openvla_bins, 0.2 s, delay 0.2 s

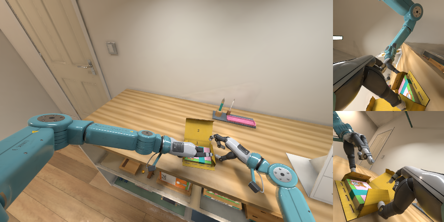R 216 169 521, -57 28 78, -30 -95 12, 41, tips 15 8 117, 15 85 118, 6 44 74. L 124 179 469, 61 38 69, -78 19 59, 72, tips 16 13 123, 15 -106 124, 6 -44 75. Base. Head 12 38. Camera 506, 0 -79 -62

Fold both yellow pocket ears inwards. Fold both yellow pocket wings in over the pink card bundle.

128 128 128 128 128 128 110 128 128 128 128 128 128 128 128 128 133 132 133 156 97 133 191 127 127 128 128 128 128 128 128 128 128 128 128 128 128
